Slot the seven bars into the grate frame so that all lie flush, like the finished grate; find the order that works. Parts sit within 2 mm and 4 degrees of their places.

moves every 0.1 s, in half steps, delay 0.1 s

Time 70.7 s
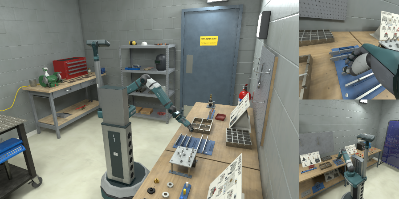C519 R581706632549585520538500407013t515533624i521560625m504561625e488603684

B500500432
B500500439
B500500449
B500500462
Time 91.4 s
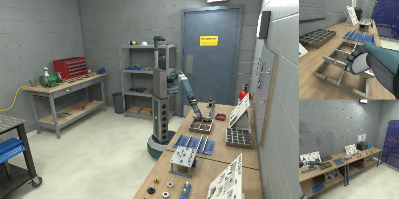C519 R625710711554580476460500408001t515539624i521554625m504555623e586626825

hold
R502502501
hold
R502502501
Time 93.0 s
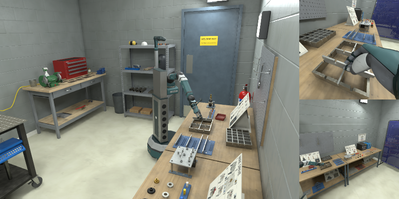C519 R625713711555580475460499408001t515539624i521555625m504555623e586628825

hold
R500500500498500499500
R500502503497500498500
R499502502
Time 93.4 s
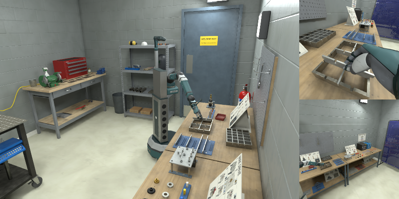C519 R625713711555580475460498408001t516539624i521555625m504555624e586628825

R498502499
R498504499
R500504500
R500504500498500499500
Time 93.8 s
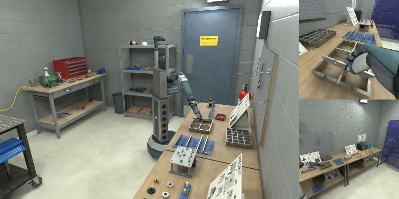C519 R625714711555579474460498408001t516539624i521555625m504555624e586628825

R502506501
R503506500
R501506498
hold
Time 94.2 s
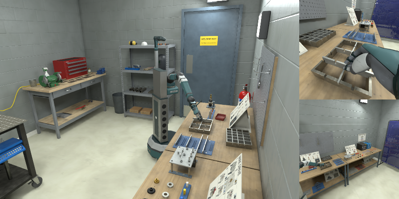C519 R625716711555579474460498408001t516539624i521555625m504555624e586629824

hold
R500500500
hold
Rt501511497i499492497
Rt500504499i500497499m500499500
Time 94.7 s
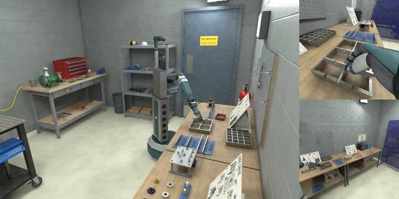C519 R625716711555579474460498409001t516539624i521555625m504555624e586630824

Rt500499500i500501500m500501500
Rt500497500i500503500m500503500
Rt500497500i500503500m500504500
hold
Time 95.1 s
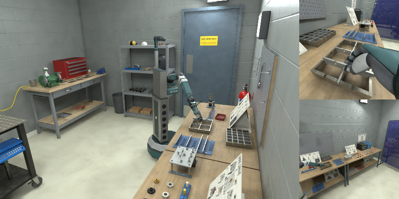C519 R625716711555579474460498409006t515537624i521557625m504557624e586630824

Rm500501500
Rt501498500m500499500
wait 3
R504494498t500499500
R511488496498500499500
